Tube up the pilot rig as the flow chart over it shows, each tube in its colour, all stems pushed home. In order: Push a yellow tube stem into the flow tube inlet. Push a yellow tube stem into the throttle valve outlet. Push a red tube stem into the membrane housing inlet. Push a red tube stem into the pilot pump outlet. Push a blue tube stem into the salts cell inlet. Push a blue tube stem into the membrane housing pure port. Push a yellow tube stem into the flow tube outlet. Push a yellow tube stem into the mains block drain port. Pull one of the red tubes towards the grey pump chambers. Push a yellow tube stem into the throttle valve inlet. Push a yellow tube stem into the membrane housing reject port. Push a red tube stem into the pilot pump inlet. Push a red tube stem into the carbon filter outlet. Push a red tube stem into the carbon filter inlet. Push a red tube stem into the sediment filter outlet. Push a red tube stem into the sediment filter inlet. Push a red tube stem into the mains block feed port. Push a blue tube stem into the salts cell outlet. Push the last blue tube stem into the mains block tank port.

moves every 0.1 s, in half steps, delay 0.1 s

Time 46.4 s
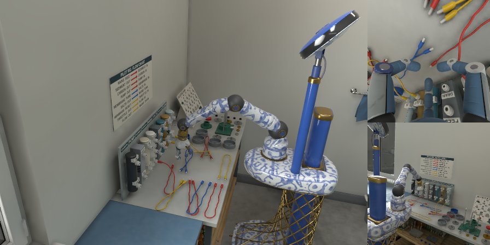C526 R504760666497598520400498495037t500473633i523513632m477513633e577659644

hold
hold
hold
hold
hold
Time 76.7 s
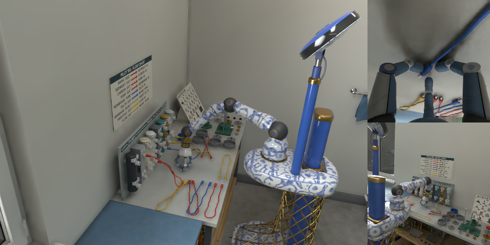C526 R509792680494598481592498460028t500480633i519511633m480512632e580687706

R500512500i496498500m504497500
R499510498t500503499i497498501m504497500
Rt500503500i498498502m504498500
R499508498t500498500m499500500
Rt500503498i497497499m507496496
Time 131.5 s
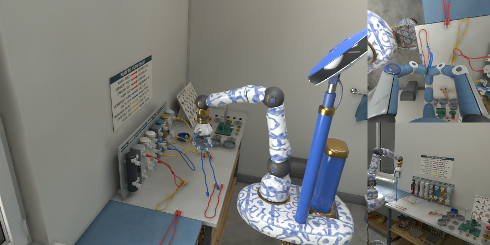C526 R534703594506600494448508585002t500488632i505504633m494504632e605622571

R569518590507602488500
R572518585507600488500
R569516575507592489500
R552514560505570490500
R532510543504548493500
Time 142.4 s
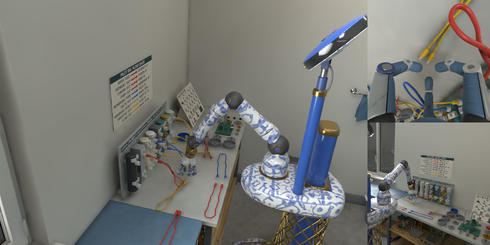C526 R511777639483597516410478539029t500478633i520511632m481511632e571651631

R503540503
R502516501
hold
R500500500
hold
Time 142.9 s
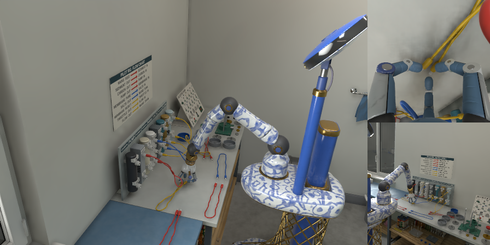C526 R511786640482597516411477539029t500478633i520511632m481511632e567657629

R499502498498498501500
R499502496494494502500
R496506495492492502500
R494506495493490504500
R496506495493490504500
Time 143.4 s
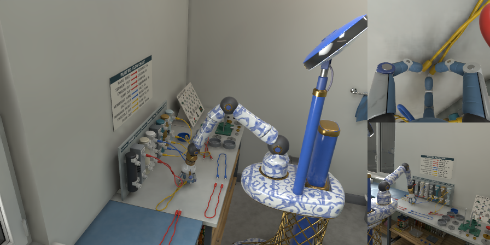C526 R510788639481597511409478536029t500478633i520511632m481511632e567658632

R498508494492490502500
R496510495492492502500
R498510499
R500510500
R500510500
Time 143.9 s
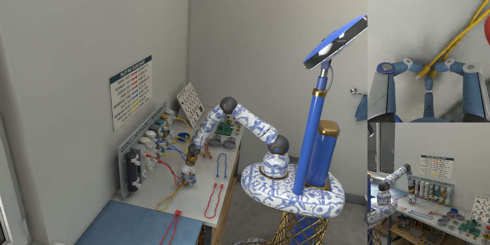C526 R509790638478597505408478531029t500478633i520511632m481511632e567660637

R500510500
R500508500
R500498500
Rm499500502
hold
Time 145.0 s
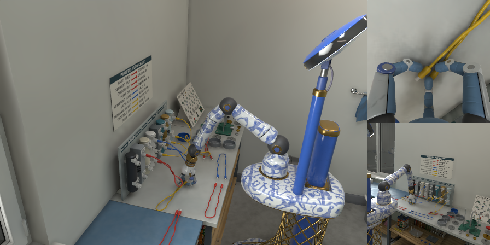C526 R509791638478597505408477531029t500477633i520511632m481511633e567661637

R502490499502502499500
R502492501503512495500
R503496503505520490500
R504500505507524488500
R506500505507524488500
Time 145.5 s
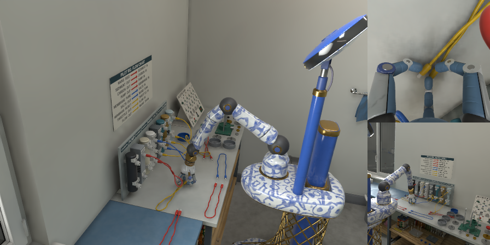C526 R510789638483598510410481540029t500477633i519511632m481511633e566660635

R506500505507524488500
R506500505507522489500
R503504503
R500508500501504498500
R501512502
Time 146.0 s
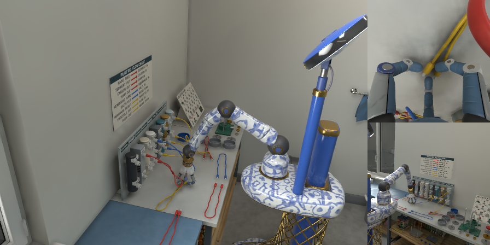C526 R511790639494598516417486553029t500477633i520511632m481511633e564662630

R500512500
R500510500
R500510500
R500512500
R500512500i499500501
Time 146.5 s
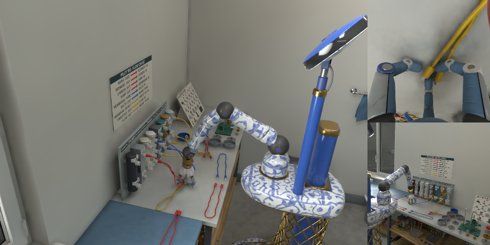C526 R511793639494598516417486554029t500478632i519511632m481511633e562664630

R500498500t500500501
Rm500500499
hold
Ri500499500
hold
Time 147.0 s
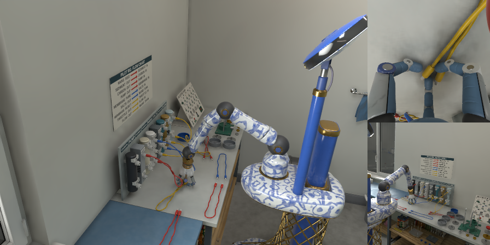C526 R511793639494598516417486554028t500478633i519512633m481511632e562664630

hold
R498506501500494500500
R496510499500490500500
R496510499500486500500
R494508500502484499500i502499501
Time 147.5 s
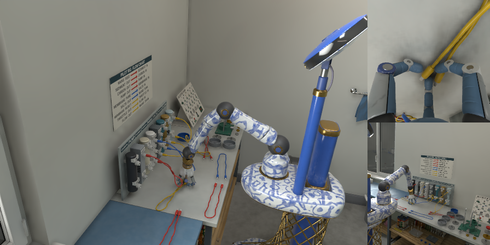C526 R511793639493598516414486549027t500479631i517511632m481511632e562665630

R494506500502486499500
R494504500500490500500i504499502
R496502501t500498503
Ri505499502
hold
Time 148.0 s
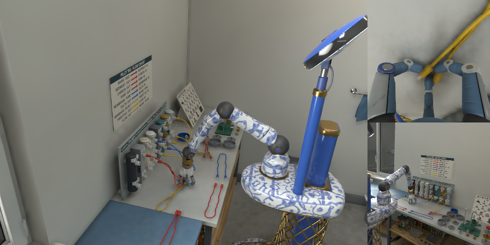C526 R510793639492598515410486542027t500479632i518510632m481511632e562665631

Rt500498502i504500502
hold
Rt500497502i503501502
R500498500
R500492500
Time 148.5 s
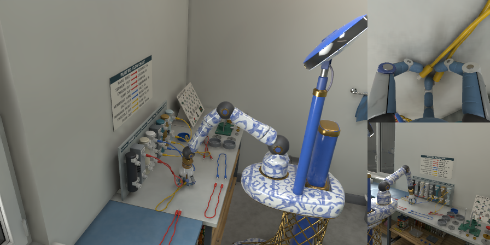C526 R510793639492598515410486542028t500478633i519510633m481511632e562665631

Ri502501501
Rt500501499
Ri499501499
Rt500502499
Rt500501499i498500499
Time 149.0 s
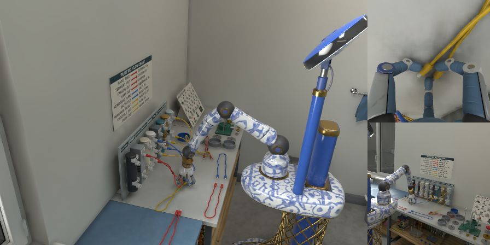C526 R510792639492598516410486542030t500477633i521511633m481511632e563664631

hold
hold
R499498498500498500500
R501496496500496500500
R500494494502494499500
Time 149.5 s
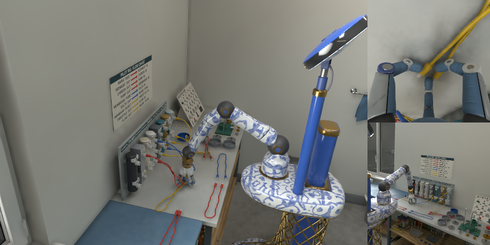C526 R510792639492598515410486541028t500478632i519511633m481511632e563664631

R500496494502494499500
R501502496500496500500
R501508498
R500508500
R500508500
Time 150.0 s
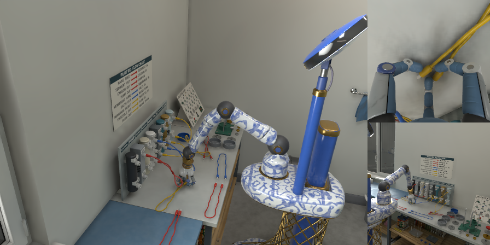C526 R510792638491598516408486537028t500478632i519511633m481511632e563664630

hold
R500502500
R500500500
hold
hold
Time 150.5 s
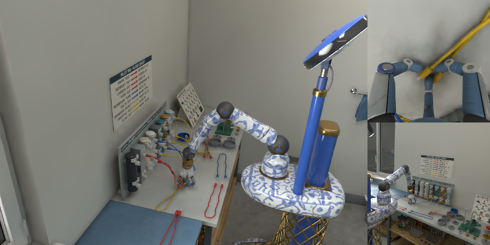C526 R510793638491598516408486537028t500478632i519511633m481511632e562664630

hold
hold
hold
R500504500501508502500t500504501i496497500m504498501
R500506500499516502500
R498508501499514502500i495497500
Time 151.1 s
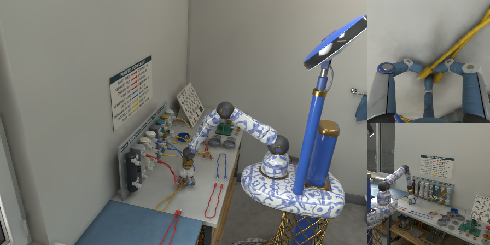C526 R510793638491598516409485540027t500479632i519511633m481511632e562664629

R499510502t500503501i495497500m505497500
Rt500497501i495497499m501500499
R498508501i495497499
Rt500502499i494497496m507496495
R500504500t500512494i483490486m519489486
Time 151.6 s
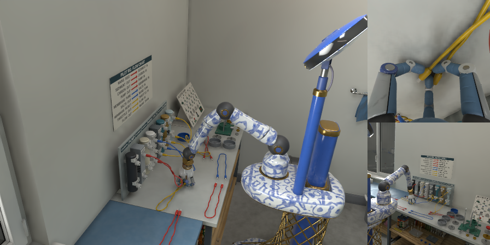C526 R510793638491598516412485545019t500482631i514508633m485509633e562665629

Rt500520487i475485474m527484474
R500502500t500522484i474484471m525483472
R500494500i477485475m520483476
R500484500t500522485i477485476
R500476500t500521486i478486478m519483479
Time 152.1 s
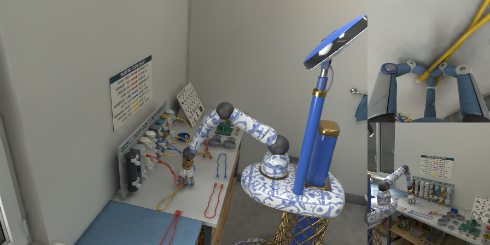C526 R510793638491598516412485545007t500484630i508506628m496508628e562664629

R500476500t500518488i480487482m516485483
R500484500t500517489i482488484m514485485
Rt500518489i481487483m514485484
hold
hold
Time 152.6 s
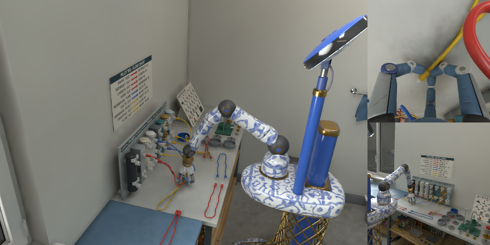C526 R510789638491598516412485545007t500484631i508506630m496509629e564661629

hold
R500496500
R500480500
R500462500
R500446500
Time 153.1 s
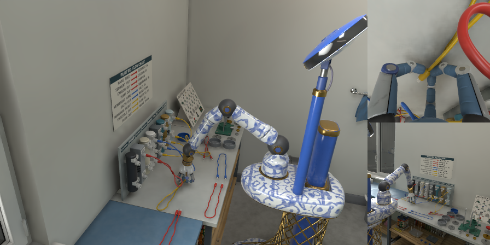C526 R510786638491598516412484545007t500484632i508506630m496509630e565660629

R502436501
R501422502
R500408500t500520486i480486480m516484481
R500392500t500522484i477485477m519483478
R503378503500496500500t500524481i475484473m521482474
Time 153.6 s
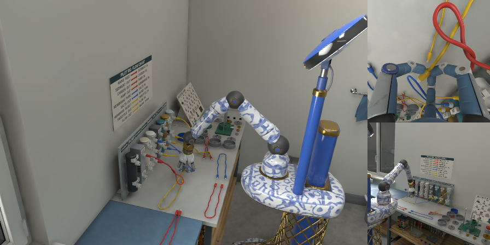C526 R510765638490598516412484545007t500485632i508506630m496509630e574649630

R513376515502488499500t500525480i474483471m521481472
R523378528502476499500m521481472e575448513
R535390546504460499500
R548400563506446498500
R556410573508438498500
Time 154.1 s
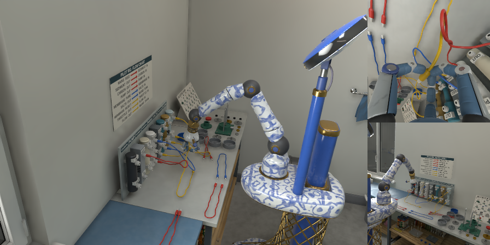C526 R516733645486598516404483523007t500485632i508506630m497509630e593634631

R561418578508434500500
R562422581510430499500
R562422581513430500500
R559422583515430500500
R557422585516432499500
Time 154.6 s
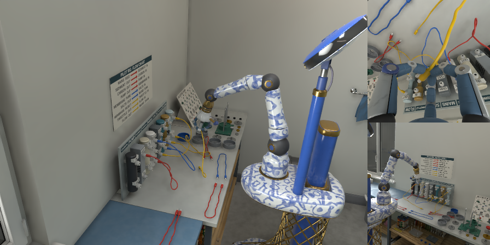C526 R532711667476596514409483461007t500485632i508506630m497509630e616624629

R549420592517430501500
R544420597519430500500
R550422596521432502500
R558424589523434501500
R566422578523434501500
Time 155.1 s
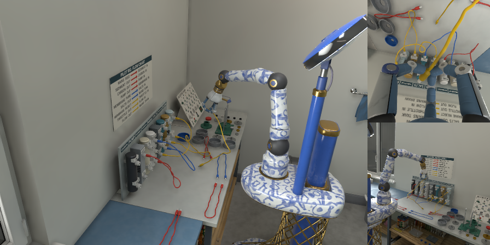C526 R545690692466593513450494413007t500485632i508506630m497509630e625622628

R566426574526434503500
R546454574528438504500
R513490571529446506500
R467536556523470506500e503514551
R432574537512496507500
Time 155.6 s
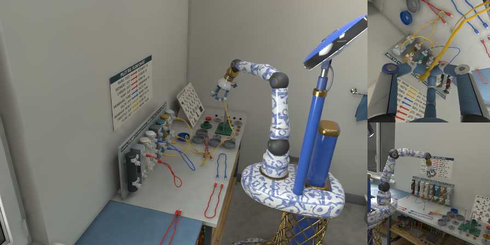C526 R555678712455588514502517401007t500485632i508506630m497509630e629624634

R415592524506510506500
R412594519504512507500
R411596517504512507500
R411596517504512507500
R409596517504514507500
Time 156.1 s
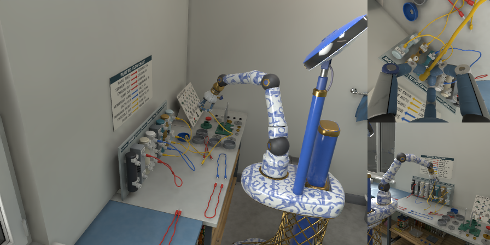C526 R533703718452585521494521402007t500485632i508506630m497509630e622630649

R412594519504514507500
R412596519505512509500
R412594520504510507500
R418590525504506505500
R425584527503504503500
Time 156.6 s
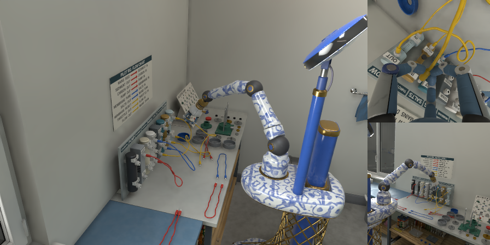C526 R510727725450582528483522404007t500485632i508506630m497509630e604644661

R442566522
R460544512501502502500
R478522504
Rt500524481i474484473m520481474
Rt500521485i478486479m517483480
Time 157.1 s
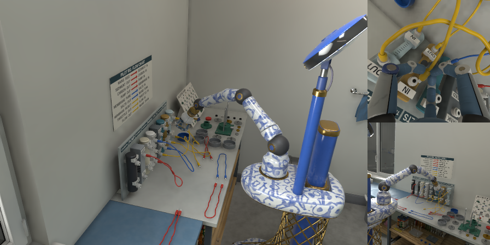C526 R498740729449581529482523404007t500485632i508506630m497509630e592658667

Rt500519486i480487481m515484482
Ri479487481
hold
hold
hold
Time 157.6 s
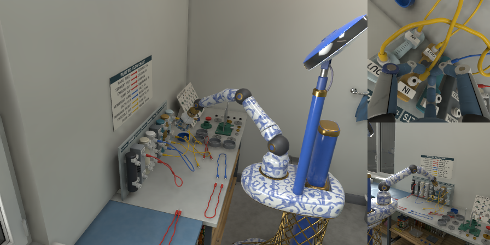C526 R498740729449581529481523404007t500485633i508506631m497509630e592658667

hold
hold
hold
hold
hold
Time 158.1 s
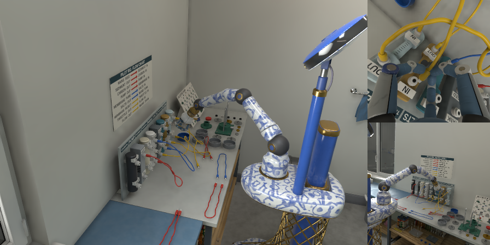C526 R498740729449581529481523404007t500485633i508506631m497509630e592658667

hold
hold
hold
hold
hold
R492500502498502501500
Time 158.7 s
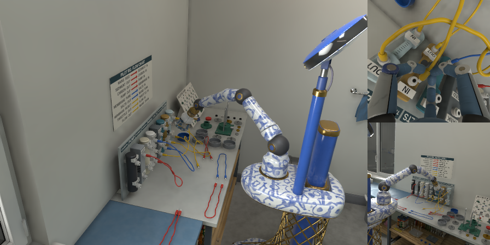C526 R498740729449581529481523404007t500485633i508506631m497509630e592658667

R487500504496506499500
R485500505496508499500
R485500505496508499500
R485500505496508499500
R485500505496506499500
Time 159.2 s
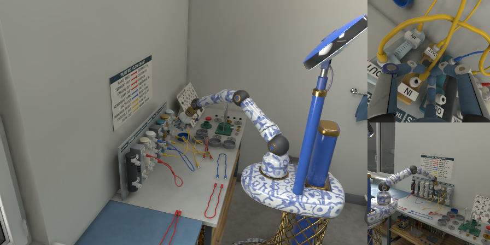C526 R495740730451582529477520405007t500485633i508506631m497509630e588661667

R485500505496504501500
R485500505
R486500502
R486498502
R490494501t500521485i478486479m516483480
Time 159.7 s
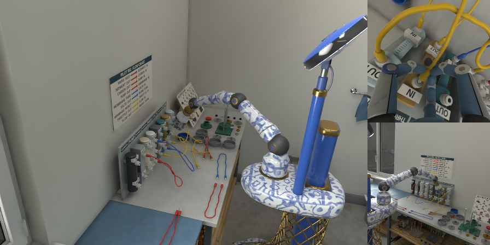C526 R492740731451583528474517405007t500485633i508506631m497509630e585665667

R490486501t500523483i476485476m518482477
R489476499498504499500t500525480i473484472m520481473
R485470498495510497500t500526479i472484470m520481471
R474474497493512498500m520481471
R464482498493512498500
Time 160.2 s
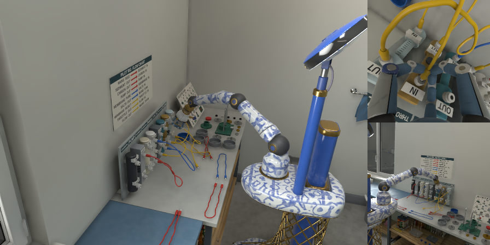C526 R492738732454584528470515406008t500484633i511504631m500508630e584666666

R458490500
R456492499
R458494500501498504500
Rt500527478m514482474
hold
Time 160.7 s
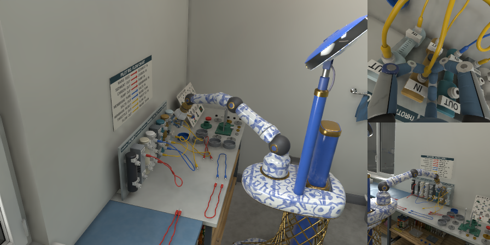C526 R489736732457586528464512407011t500484633i516502629m505507628e579671666

hold
hold
hold
hold
hold
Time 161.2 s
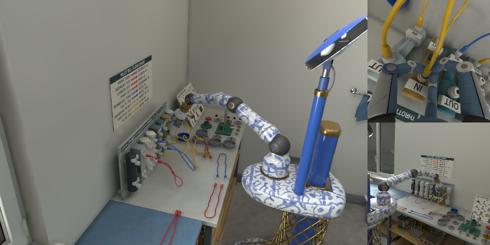C526 R489736732457586528464512408011t500484633i516502629m505507628e579671666

hold
hold
hold
R476504491
R484506482
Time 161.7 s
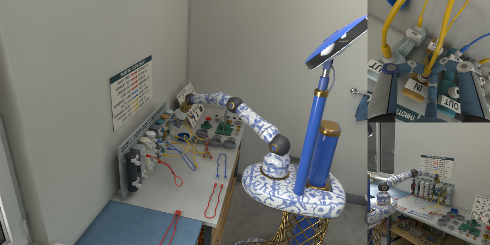C526 R489736732456585528464512408011t500484633i516502629m505507628e579671666

R483508480
R481506479
R476504484
R471504488
R467504489
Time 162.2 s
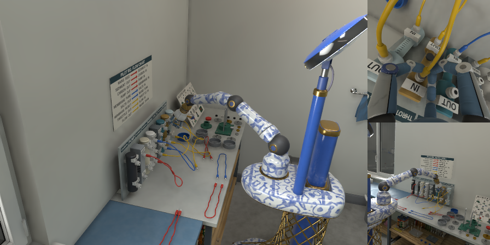C526 R489737730456585528464512408009t500482634i513502629m502506629e580668665

R465504488
R465502490
R466500492
R470504492
R472506492
